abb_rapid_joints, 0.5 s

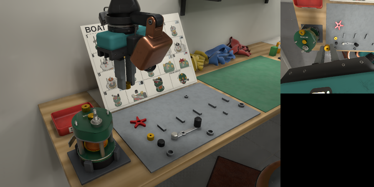R joints -20 13 80 0 87 -135, 746 244 185, 0 0 -100, -43 -90 0, 19. Camera 579 667 409, 26 -83 -49, -96 -29 -2
MoveAbsJ [-19.5,12.7,79.6,0.1,87.4,-134.9], vmax, fine, tool0;
g_MoveTo 18.5;

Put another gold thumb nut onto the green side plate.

MoveAbsJ [-24.2,24.2,62.8,-0.3,92.7,-164.3], vmax, fine, tool0;
g_MoveTo 13.9;
